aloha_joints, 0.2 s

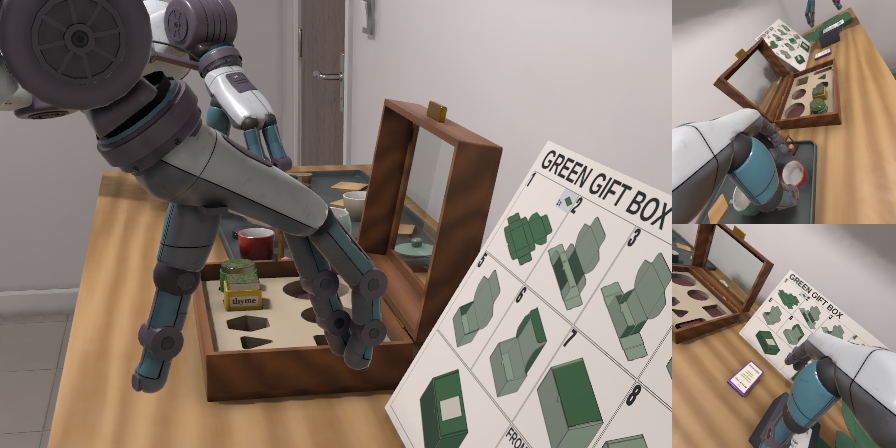R joints 96 93 -51 102 97 -65 -5, 640 -600 164, 0 0 -100, 97 26 0, 119, tips 21 -14 152, 30 130 154, 6 130 155. L joints 107 55 -62 114 86 -69 1, 695 146 114, 1 0 -100, -57 82 -1, 54, tips 21 -21 153, 30 -95 154, 6 -95 155. Torso joints 353. Base. Camera 582 -1235 423, 17 95 -26, 98 -17 1
[1.860, 0.960, -1.087, 1.987, 1.509, -1.212, 0.018, 0.46, 0.021, -0.021, 0.153, 0.030, -0.095, 0.154, 0.006, -0.095, 0.155, 1.679, 1.616, -0.896, 1.777, 1.694, -1.133, -0.093, 1.00, 0.021, -0.014, 0.152, 0.030, 0.130, 0.154, 0.006, 0.130, 0.155, 0.353, 0.000, 0.000, 0.000]

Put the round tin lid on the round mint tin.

[1.830, 1.011, -1.048, 1.912, 1.647, -1.240, -0.241, 0.48, 0.021, -0.020, 0.153, 0.030, -0.096, 0.154, 0.006, -0.097, 0.155, 1.680, 1.615, -0.895, 1.776, 1.693, -1.135, -0.092, 1.00, 0.021, -0.013, 0.152, 0.030, 0.130, 0.154, 0.006, 0.130, 0.155, 0.354, 0.000, 0.000, 0.000]
